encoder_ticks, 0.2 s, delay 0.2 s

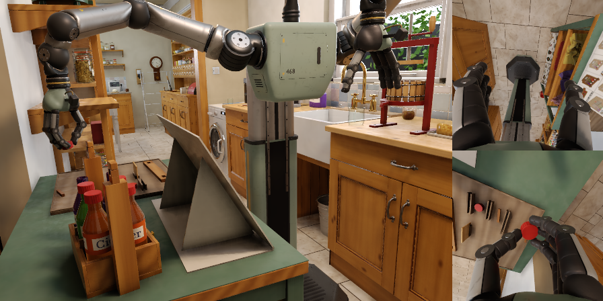R joints 36 121 -67 75 -69 31 116, 143 -798 1057, 1 0 -100, 49 -87 0, 23, tips 0 -18 143, 23 12 147, 0 24 150, -23 11 147. L joints 128 3 -105 90 -77 38 -94, 483 -42 1176, 0 0 -100, 0 -100 0, 126, tips 0 76 145, 23 -74 147, 0 -74 147, -23 -74 147. Torso joints 780. Base. Camera 1169 -717 1227, -91 35 -23, 37 93 -5
2457,3425,1280,2902,1259,2398,3366,23,0,-18,143,23,12,147,0,24,150,-23,11,147,3501,2087,850,3072,1169,2475,976,126,0,76,145,23,-74,147,0,-74,147,-23,-74,147,780,0,0,2048

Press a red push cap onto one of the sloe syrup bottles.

2190,3362,1564,2761,1191,2449,3385,9,0,-7,139,23,11,147,0,7,145,-23,11,147,3501,2088,851,3074,1169,2475,977,126,0,76,145,23,-74,147,0,-74,147,-23,-74,147,779,0,0,2048
